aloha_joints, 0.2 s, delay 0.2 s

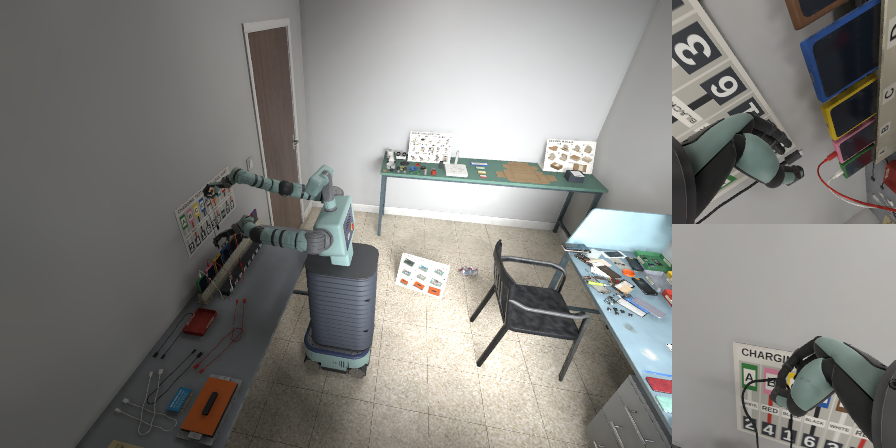R joints 114 7 -29 36 61 -71 86, 668 156 1308, 27 66 -70, 96 -14 24, 0, tips 15 32 91, 16 43 92, 6 37 54. L joints 97 21 -93 59 72 -123 75, 661 163 1010, 4 95 -32, -100 4 0, 28, tips 13 -19 104, 18 -60 106, 3 -60 105. Torso joints 236. Base. Camera -317 1488 2147, 18 -81 -55, -98 -21 -1
[1.696, 0.368, -1.632, 1.030, 1.264, -2.150, 1.307, 0.35, 0.013, -0.019, 0.104, 0.018, -0.060, 0.106, 0.003, -0.060, 0.105, 1.993, 0.130, -0.513, 0.634, 1.071, -1.243, 1.507, 0.00, 0.015, 0.032, 0.091, 0.016, 0.043, 0.092, 0.006, 0.037, 0.054, 0.236, 0.000, 0.000, 0.000]

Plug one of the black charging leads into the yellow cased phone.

[1.693, 0.374, -1.635, 1.026, 1.252, -2.133, 1.296, 0.26, 0.013, -0.022, 0.104, 0.018, -0.056, 0.106, 0.003, -0.058, 0.105, 1.993, 0.130, -0.513, 0.635, 1.072, -1.244, 1.507, 0.00, 0.015, 0.037, 0.088, 0.017, 0.039, 0.090, 0.006, 0.037, 0.055, 0.236, 0.000, 0.000, 0.000]
